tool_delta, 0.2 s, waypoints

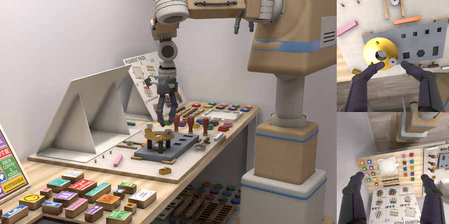R 317 139 2068, 0 100 0, -56 0 -83, 126, tips 0 -74 146, 0 74 147. L -2 409 1584, 0 100 0, 49 0 87, 36, tips 0 26 146, 0 -26 146. Base. Camera 540, 0 23 97, 100 -1 0

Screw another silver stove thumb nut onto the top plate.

R500500500 L528502501500500465499t500500500i500500500 B500500500
